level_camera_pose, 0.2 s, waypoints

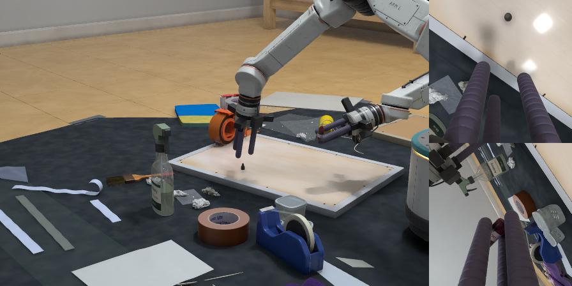R 304 572 1784, -92 29 -28, 14 88 45, 20. L 78 640 1861, -12 98 15, 98 10 15, 40. Camera 753, 0 31 95, 100 1 0
R576643696408529472514588545020 L520660715488598515598510515040

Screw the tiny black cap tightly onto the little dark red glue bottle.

R581638697402519494518598511010 L523666733484596521598513515040
